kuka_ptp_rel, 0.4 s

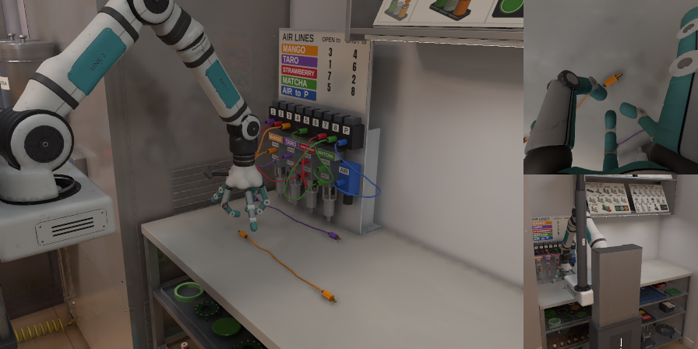R joints -8 39 105 1 35 11, 578 71 70, 0 1 -100, 100 -7 0, 28, tips 0 -22 133, 112 -37 129, 13 18 133, -13 17 133, -113 -37 129. Torso joints 764. Base. Camera -90 -938 594, 55 77 -32, 81 -59 0

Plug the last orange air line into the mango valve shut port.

PTP_REL {A1 0.00, A2 2.91, A3 -0.81, A4 0.03, A5 -2.06, A6 -0.03}
GRIP(27.9)
